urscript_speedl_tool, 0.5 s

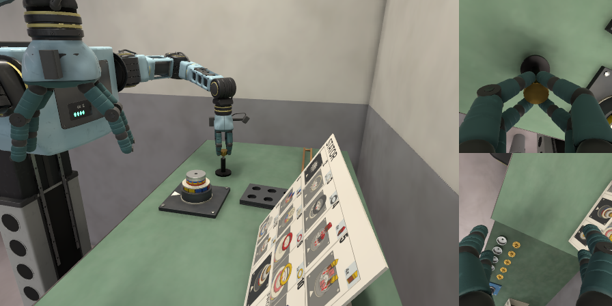R -209 130 385, 0 100 0, 97 0 24, 112, tips 19 -66 131, 19 66 131, -19 66 131, -19 -66 131. L -20 361 990, 0 100 0, 12 0 -99, 0, tips 19 9 130, 19 -8 131, -19 -10 131, -19 11 131. Base. Camera 451, 0 35 94, 100 0 0

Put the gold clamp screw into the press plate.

speedl(in_tool([0.001, 0.000, 0.000, 0.00, 0.00, 0.00]), a=5) # right
rq_move(0) # right
set_thumb([0.000, 0.000, 0.000]) # right
set_index([0.000, 0.000, 0.000]) # right
set_middle([0.000, 0.000, 0.000]) # right
set_ring([0.000, 0.000, 0.000]) # right
speedl(in_tool([-0.040, 0.071, -0.134, -0.01, 0.00, 0.31]), a=5) # left
rq_move(255) # left
set_thumb([0.000, -0.007, -0.005]) # left
set_index([0.000, 0.014, -0.011]) # left
set_middle([0.000, 0.012, -0.008]) # left
set_ring([0.000, -0.012, -0.009]) # left
set_base([0.000, 0.000, 0.000])
